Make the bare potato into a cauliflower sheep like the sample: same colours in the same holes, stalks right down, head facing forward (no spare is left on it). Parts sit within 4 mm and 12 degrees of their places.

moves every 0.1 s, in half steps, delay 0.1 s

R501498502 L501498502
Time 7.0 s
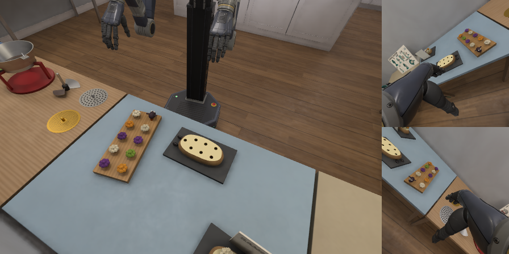C551 R427600447500600500472500404096t515488623i521606624m504606625r487607622l472604602e440614513 L525598426500600500528500596096t515512623i521394624m504394625r487393622l472396602e547614483

B501502499
B505508498
R501500502 L501500502 B510516496
B515524493
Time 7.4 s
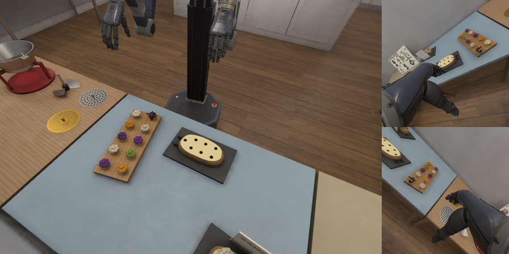C551 R428600446501600500471500404096t515488623i521606624m504606625r487607622l472604602e441613512 L526597425501600500528500596096t515512623i521394624m504394625r487393622l472396602e548614481

B519532491
B523539489
B527544488
B530548486
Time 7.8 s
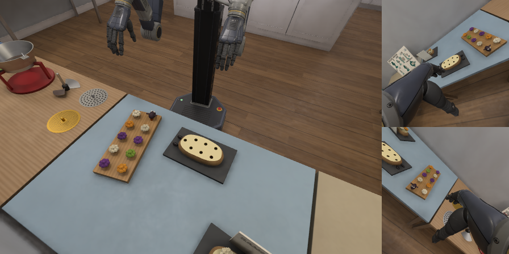C551 R437600435501600500469500405096t515488623i521606624m504606625r487607622l472604602e450613502 L534598411501600500531500595096t515512623i521394624m504394625r487393622l472396602e556614469

B533552485
B535556484
B535558484
B535558484
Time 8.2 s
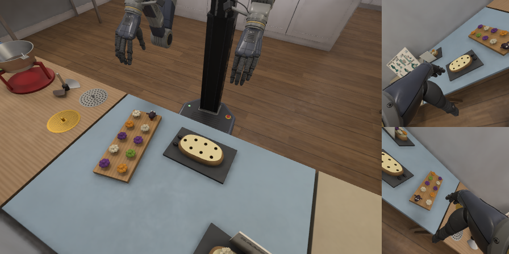C551 R449600418501600500464500407096t515488623i521606624m504606625r487607622l472604602e466614485 L546598389501600500536500593096t515512623i521394624m504394625r487393622l472396602e570614447

B536557484
B535556484
B533553485
B530549486
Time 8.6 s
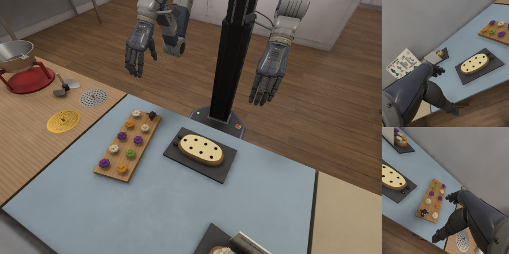C551 R463600399500600500460500409096t515488623i521606624m504606625r487607622l472604602e482614465 L558598365500600500540500592096t515512623i521394624m504394625r487393622l472396602e585614421

B527544488
B524539489
B520533491
B515525493
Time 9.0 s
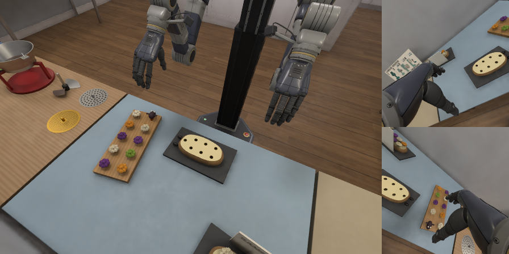C551 R472600384500600500456500410096t515488623i521606624m504606625r487607622l472604602e494614448 L566598346500600500543500590096t515512623i521394624m504394625r487393622l472396602e595614401

B511517495
B506510497
hold
hold
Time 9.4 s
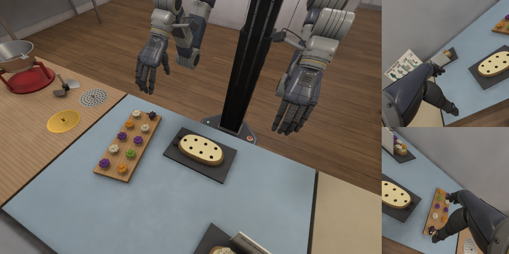C551 R475600379500600500455501411096t515488623i521606624m504606625r487607622l472604602e499614441 L568598340500600500545500589096t515512623i521394624m504394625r487393622l472396602e599614392

hold
hold
hold
hold
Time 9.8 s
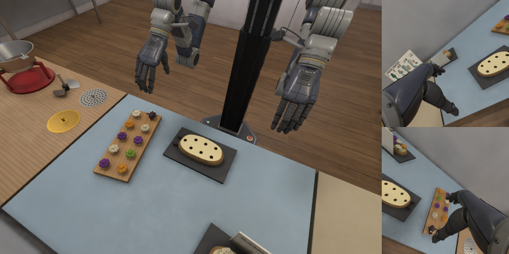C551 R475600379501600500455500411096t515488623i521606624m504606625r487607622l472604602e499614441 L568598341501600500545500589096t515512623i521394624m504394625r487393622l472396602e599614393

hold
hold
hold
Rr500499500
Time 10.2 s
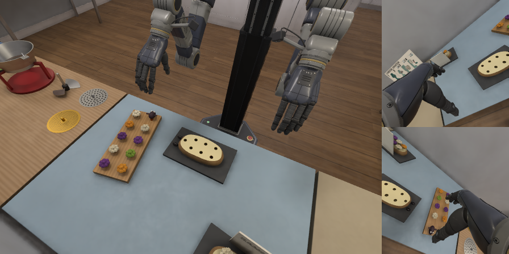C551 R475600379500600500455500411096t515488623i521606624m504606625r487607622l472604602e499614441 L568598340500600500545500589096t515512623i521394624m504394625r487393622l472396602e599614392

Ri501500500m501500500r500482501l500495503
Ri502500500r501452490l503467506
Ri502500500m502500500r502439461l507440489
Rr502459450l507445459
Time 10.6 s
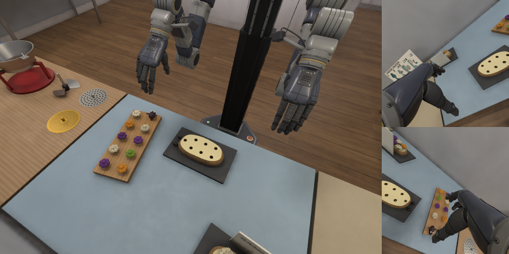C551 R475600379501600500455500411096t515488623i523605624m505606625r488568617l474580609e499614441 L568598340500600500545500589096t515512623i521394624m504394625r487393622l472396602e599614392

Rr501485463l502473455
Rr501498482l501496471
Rl500501493
R500498500t500503501i500494501m500497500r500500496l501501497
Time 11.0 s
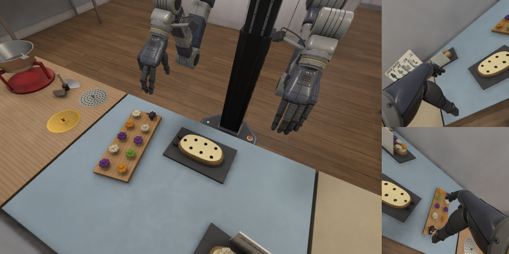C551 R475600379500600500455500411096t515488623i523606624m506606625r490540569l478539562e499614441 L568598340500600500545500589096t515512623i521394624m504394625r487393622l472396602e599614392

R499496491t500511501i500485501m500488500
R498494480500498500500t500512501i500486500m500488500l500500498
R495490455500496500500t500512500i501489500m500488500
R493486431500494500500t500511500i501488500m500488500
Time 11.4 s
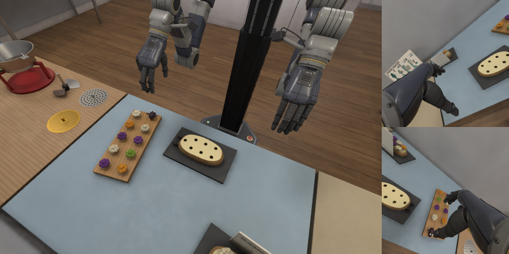C551 R474600376501600500456501410078t515499624i523590625m506594625r490540566l479539560e499612440 L568598341500600500545500589096t515512623i521394624m504394625r487393622l472396602e599614392

R492482415498492501500t500513500i500488500m500488500
R492478408498492501500t500512500i500495500m500488500
R491476406498492501500t500504500i500497500m500495500
R491476406498492501500t500503500m500496500
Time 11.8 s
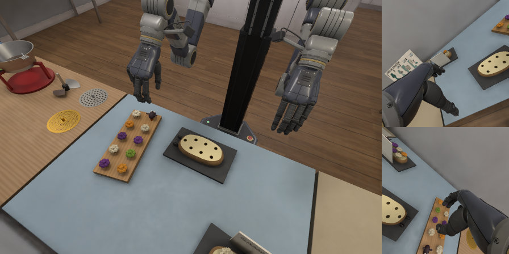C551 R472596356500600501461501408050t515514624i524579625m506579625r490540566l478539560e495604429 L568598340500600500545500590096t515512623i521394624m504394625r487393622l472396602e599614392

R492478408497492500500i500498500
R492478408497492500500t500510499i499494500m500494499r500500498l501501498
R491478411498492501500t500502500i500499500m500499500r501500500l501500500
R493478417497492502500i500501500m500501500
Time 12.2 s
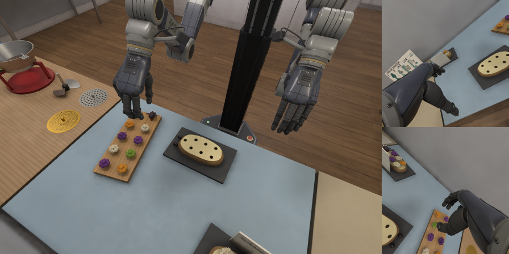C551 R470591335501600501467501406040t515519624i523575625m506575625r490540565l479539559e493591418 L568598340500600500545500589096t515512623i521394624m504394625r487393622l472396602e599614393

R495480430496494501500r500500501
R496484442497494500500
R495490462t500499500
R496494481
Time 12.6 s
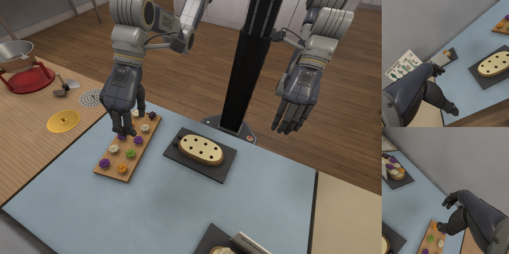C551 R469588320501600501472501404045t515517624i524577625m506577625r490540566l479539560e492577410 L568598340500600500545500589096t515512623i521394624m504394625r487393622l472396602e599614393

R498498494
R500498500
hold
hold
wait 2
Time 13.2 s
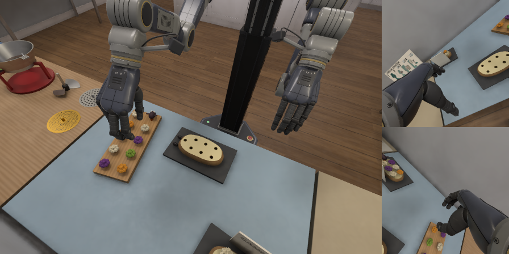C551 R468587318501600500472500404045t515517624i524577625m506577625r490540566l479539560e492574409 L568598340500600500545500589096t515512623i521394624m504394625r487393622l472396602e599614393

R501498504
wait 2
R496506512500504500500 L510500498
R488514525500508500500 L523500491
R479528544500516500500 L543500482
R471538559500524500500 L558500474
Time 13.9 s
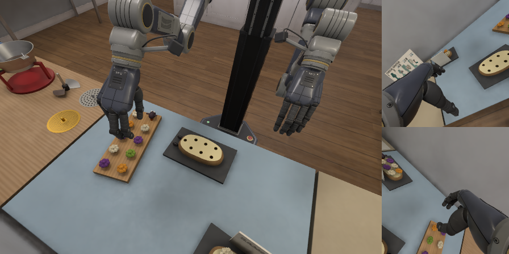C551 R467589321501600500469500405045t515517624i524577625m506577625r490540566l479539560e492577410 L570598339500600500545500590096t515512623i521394624m504394625r487393622l472396602e600614392

R465546569500528500500 L563498471
R461550574500530500500 L559498473
R460552575500532500500 L547500479
R457552574502532499500 L534500486
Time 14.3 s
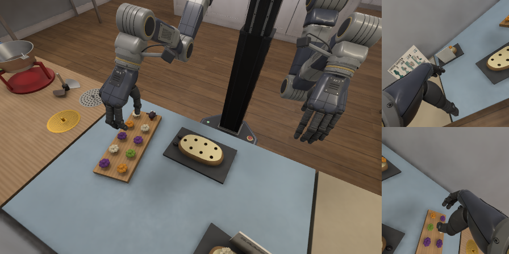C551 R460599335500600499450500413045t515516624i524577625m506577625r490540566l479539560e491592419 L583598333500600500545500589096t515512623i521394624m504394625r487393622l472396602e604614390

R458552573502532499500 L521498492
R458552573501532502500 L512498496
R460552575501532502500 L506498501
R461554574500532500500
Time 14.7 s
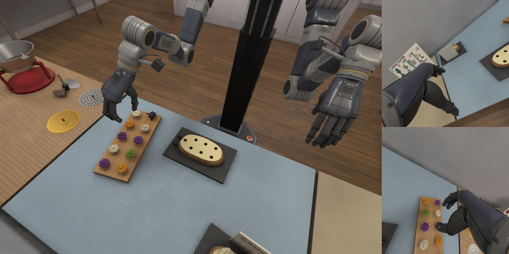C551 R450611351500600499430500428045t515516624i524577625m506577625r490540566l479539560e493604430 L588598330500600500545500589096t515512623i521394624m504394625r487393622l472396602e606613389

R466558570500530500500
R469564568502530499500
R473570563502532499500
R475572554501532502500
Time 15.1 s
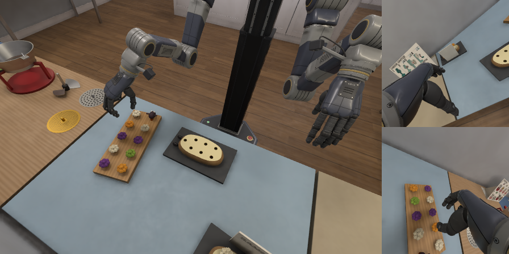C551 R442624366501600499415500447045t515516624i524577625m506577625r490540566l479539560e497612440 L589598330500600500545500589096t515512623i521394624m504394625r487393622l472396602e606613389

R480570538501528502500
R487566526500522500500
R493554515500514500500
R497540507500508500500
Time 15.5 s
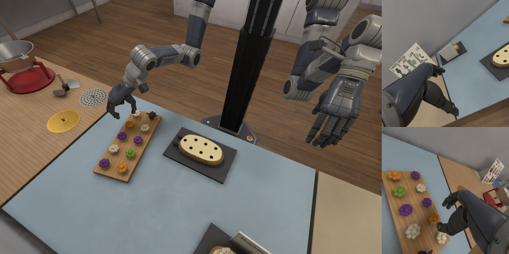C551 R438639375500600499406500466045t515516624i524577625m506577625r490540566l479539560e501617447 L589598330500600500545500589096t515512623i521394624m504394625r487393622l472396602e606613389

R501524502500504500500
R503512500
hold
hold
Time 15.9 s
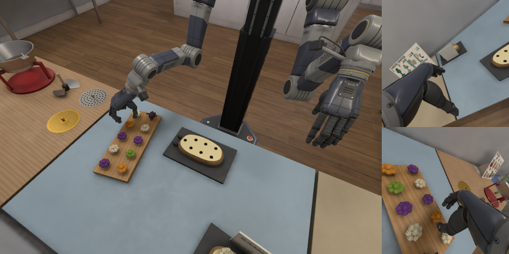C551 R437646376501600500405500470045t515516624i524577625m506577625r490540566l479539560e502617449 L588598330500600500545500589096t515512623i521394624m504394625r487393622l472396602e606613389

hold
hold
hold
L502498503
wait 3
R501506502
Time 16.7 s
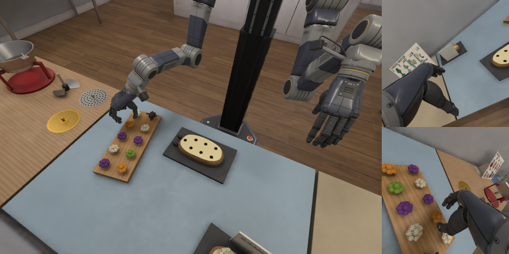C551 R437646376500600500405500469045t515516624i524577625m506577625r490540566l479539560e502617449 L589598331500600500545500589096t515512623i521394624m504394625r487393622l472396602e606613389

R502514503
R502524503
R502530503
R504530502
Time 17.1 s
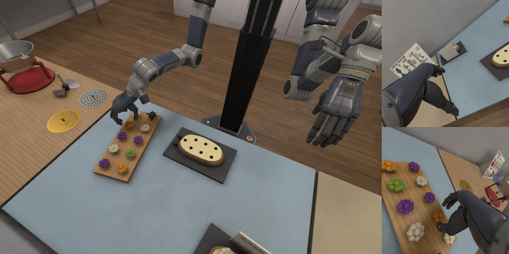C551 R438650376500600500405500469045t515516624i524577625m506577625r490540566l479539560e503618449 L589598331500600500545500589096t515512623i521394624m504394625r487393622l472396602e606613389

R503524500
R501514502
R500506503
R500502503
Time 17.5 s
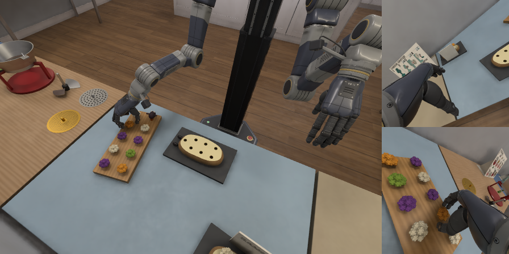C551 R438655376500600500405500469045t515516624i524577625m506577625r490540566l479539560e503619451 L589598331500600500545500589096t515512623i521394624m504394625r487393622l472396602e606613389

hold
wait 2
Rt500505500i500495500m500495500
hold
Rt500505500i500495500m500495500
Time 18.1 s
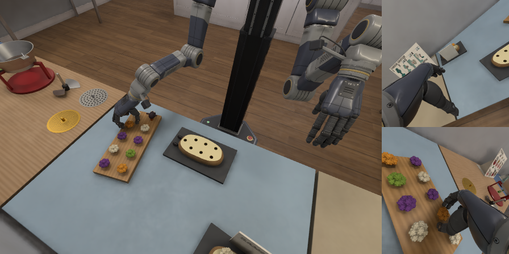C551 R438655376500600500405500469043t515517624i524576625m506576625r490540566l479539560e503619451 L589598331500600500545500589096t515512623i521394624m504394625r487393622l472396602e606613389

Rt500505500i500495500m500495500
Ri500495500m500495500
Rt500499500i500500499m500495500
R501492502t500505499i500498499m500499499
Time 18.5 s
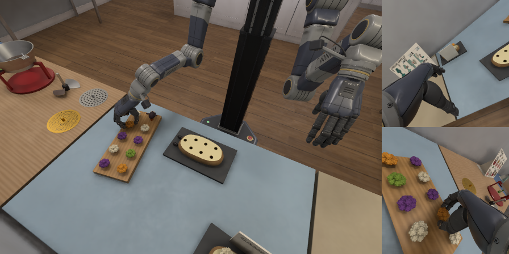C551 R438655376500600500405500469033t515522625i524570626m506570625r490540566l479539560e503619451 L589598331500600500545500589096t515512623i521394624m504394625r487393622l472396602e606613389

R501482502t501511498i499496499m500498499r500500498l500500498
R503464500t501517496i499493499m500496498r500500497l500500497
R504442499i499492499m500494498r500500497l501500497
R520428493t501514497i499491498m500493498r500500497l501501497
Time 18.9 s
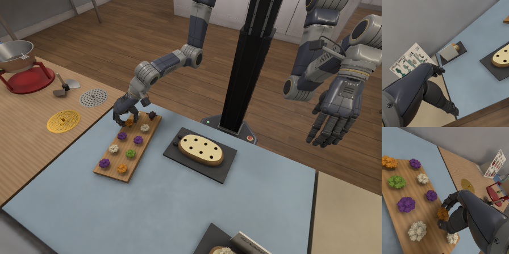C551 R438651376500600500405500469031t515523624i524571625m506569625r490540564l479539558e503618450 L589598331500600500545500589096t515512623i521394624m504394625r487393622l472396602e606613389

R544428486r500500497
R567440477i499491498r500500497l500500498
R586462469r500500497l500500498
R597480468
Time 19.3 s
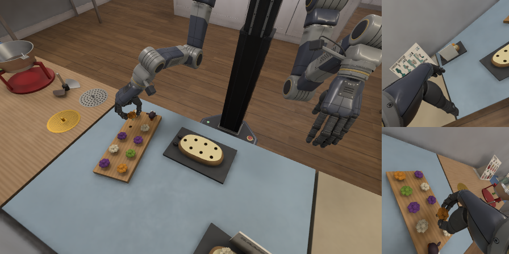C551 R447636372500600499405500469030t515524624i524570625m506569625r490540561l479540555e503617446 L589598331501600500545500589096t515512623i521394624m504394625r487393622l472396602e606613389

R600492472r500501497l500501498
R600498472
R599502470
R597502468r499501499l500501499 L500498503
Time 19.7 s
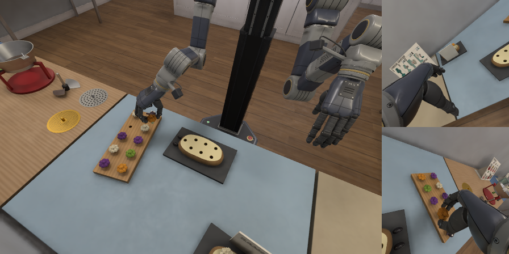C551 R468634365500600500405500469030t515524624i524570625m506569625r490541557l479540552e508617444 L589598331500600500545500589096t515512623i521394624m504394625r487393622l472396602e606613389

R596500469
R597498471
R597500471r500502499
R596498469
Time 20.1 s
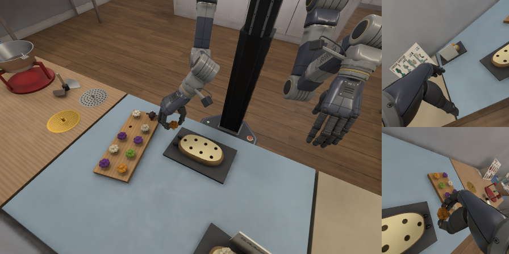C551 R490634358500600500405500470030t515524624i524570625m506569625r490541557l478541551e513615439 L589598331500600500545500589096t515512623i521394624m504394625r487393622l472396602e606613389

R594498466
R595498468
R596500469
R586508474
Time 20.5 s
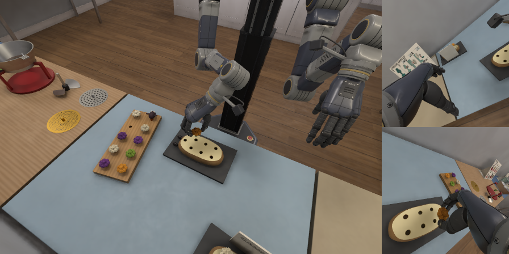C551 R511634351500600500405500470030t515524624i524570625m506569625r490543556l478541551e520611431 L589598331500600500545500589096t515512623i521394624m504394625r487393622l472396602e606613389

R569520481
R547528487
R524530493
R509524499
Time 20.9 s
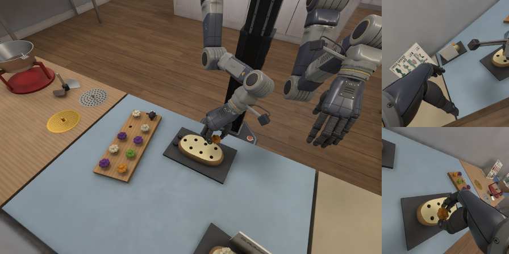C551 R527638345500600500405500470030t515524624i524570625m506569625r490543556l478541551e527606426 L589598330500600500545500589096t515512623i521394624m504394625r487393622l472396602e606613389

R504514502
R501506502
hold
hold
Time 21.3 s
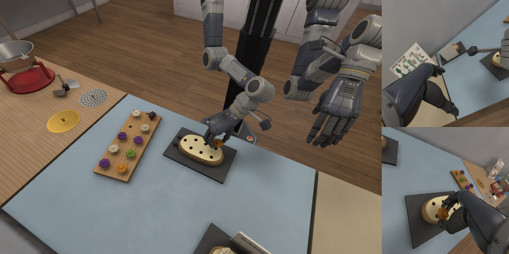C551 R529642345500600500405500469030t515524624i524570625m506569625r490543556l478541551e528606426 L589598331500600500545500589096t515512623i521394624m504394625r487393622l472396602e606613389

hold
hold
hold
R498498504
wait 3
R498500504
R498506504
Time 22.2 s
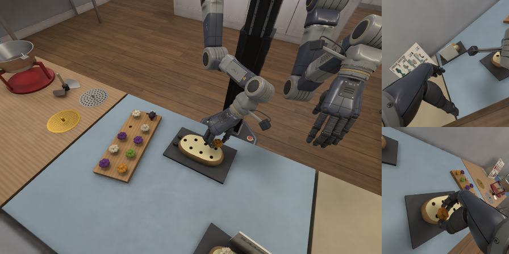C551 R528642345500600500405500469030t515524624i524570625m506569625r490543556l478541551e528606426 L589598330500600500545500589096t515512623i521394624m504394625r487393622l472396602e606613389

R498508504
R498508504
R497510502
R500510503
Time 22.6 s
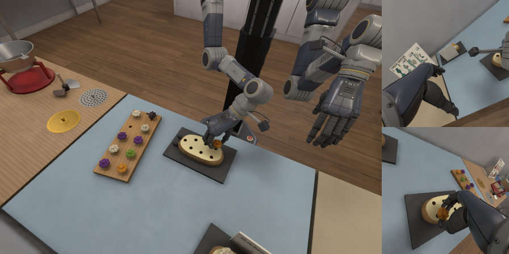C551 R528644345500600500405500469030t515524624i524570625m506569625r490543556l478541551e528607427 L589598331500600500545500589096t515512623i521394624m504394625r487393622l472396602e606613389

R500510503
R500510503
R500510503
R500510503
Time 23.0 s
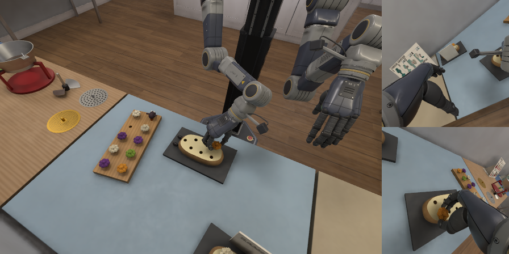C551 R528647345500600500405500469030t515524624i524570625m506569625r490543556l478541551e528607427 L589598330500600500545500589096t515512623i521394624m504394625r487393622l472396602e606613389

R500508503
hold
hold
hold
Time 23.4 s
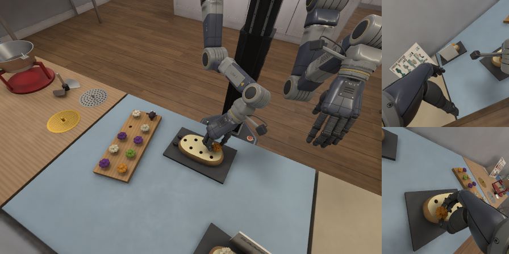C551 R528649345500600500405500469028t513525624i524570625m506565624r490543556l478541551e528607428 L589598331500600500545500589096t515512623i521394624m504394625r487393622l472396602e606613389

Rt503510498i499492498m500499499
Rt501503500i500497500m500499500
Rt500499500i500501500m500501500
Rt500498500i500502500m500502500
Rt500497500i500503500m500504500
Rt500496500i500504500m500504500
